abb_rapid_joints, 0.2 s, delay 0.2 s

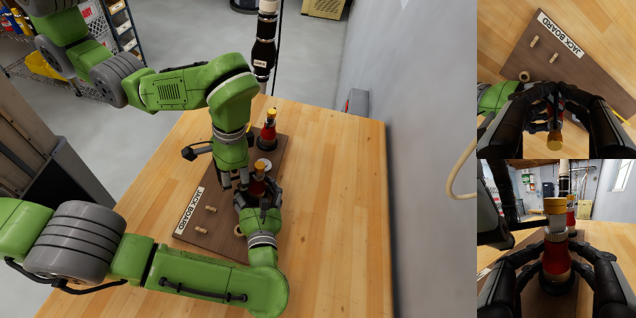R joints 1 4 64 3 115 -115 17, 509 41 64, -12 98 -18, 99 12 1, 27, tips 19 -21 146, 18 22 146, -18 29 146, -18 -29 146. L joints -27 -19 92 43 112 158 74, 443 12 123, 0 0 -100, -42 91 0, 0, tips 19 7 146, 18 -7 145, -18 -23 147, -18 23 146. Torso joints 800. Base. Camera 488 -290 589, -5 61 -79, 99 11 2
T_ROB_R: MoveAbsJ [0.8,3.5,63.7,3.5,115.4,-114.5,17.1], vmax, fine, tool0;
T_ROB_R: g_MoveTo 26.7;
T_ROB_R: Set_thumb [18.6,-21.0,146.1];
T_ROB_R: Set_index [18.4,21.7,146.3];
T_ROB_R: Set_middle [-18.4,29.1,146.0];
T_ROB_R: Set_ring [-18.4,-29.0,145.8];
T_ROB_L: MoveAbsJ [-27.1,-19.2,92.1,43.5,111.8,157.5,73.9], vmax, fine, tool0;
T_ROB_L: g_MoveTo 0.0;
T_ROB_L: Set_thumb [18.5,7.3,146.0];
T_ROB_L: Set_index [18.4,-6.6,145.1];
T_ROB_L: Set_middle [-18.4,-22.8,146.6];
T_ROB_L: Set_ring [-18.4,22.8,146.5];
Set_torso [799.9];
Set_base [0.0,0.0,0.0];

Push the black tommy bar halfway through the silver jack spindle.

T_ROB_R: MoveAbsJ [0.8,3.7,63.4,3.4,115.6,-114.6,17.0], vmax, fine, tool0;
T_ROB_R: g_MoveTo 11.8;
T_ROB_R: Set_thumb [18.6,-12.1,142.9];
T_ROB_R: Set_index [18.4,9.6,142.2];
T_ROB_R: Set_middle [-18.4,18.1,143.9];
T_ROB_R: Set_ring [-18.4,-15.9,142.7];
T_ROB_L: MoveAbsJ [-26.0,-17.3,91.3,42.3,112.0,157.2,73.0], vmax, fine, tool0;
T_ROB_L: Set_thumb [18.5,6.3,145.2];
T_ROB_L: Set_index [18.4,-4.4,144.2];
T_ROB_L: Set_middle [-18.4,-22.7,146.6];
T_ROB_L: Set_ring [-18.4,22.7,146.5];
Set_base [0.0,-0.1,0.0];
